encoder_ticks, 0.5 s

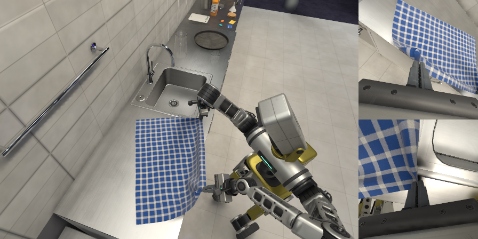R joints 135 20 105 127 66 43 -111, 132 -506 21, 1 0 -100, -33 -94 -1, 3. L joints 136 23 -118 121 -92 37 85, 408 -33 177, 45 -46 -76, -40 -87 28, 3. Torso joints 403. Camera 699 195 1096, -31 -54 -78, -89 46 3
3586,2272,3247,3496,2797,2536,788,3,3598,2313,708,3430,1002,2470,3015,3,403

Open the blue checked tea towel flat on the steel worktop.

3586,2273,3247,3497,2798,2532,784,0,3600,2312,710,3432,1006,2474,3019,0,403
